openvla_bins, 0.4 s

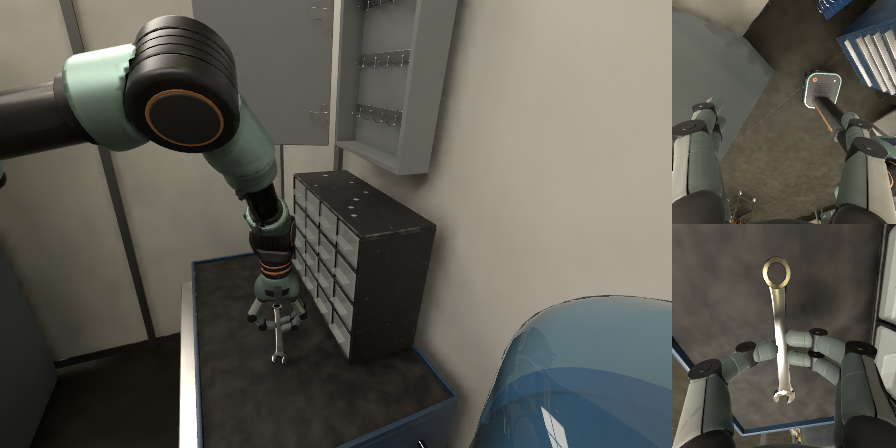R -123 227 687, -4 90 43, 98 -6 21, 7, tips 0 -14 130, 12 10 131, -12 10 131. L -1044 -385 715, -5 91 41, 93 19 -32, 126, tips 0 75 145, 12 -74 147, -12 -74 147. Camera 547, 5 -91 -42

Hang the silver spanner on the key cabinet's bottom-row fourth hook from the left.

111 64 127 139 169 124 0 128 128 128 128 128 128 128 128 128 128 128 128 128 128 128 255 128 128 128 128 128 128 128 128 128
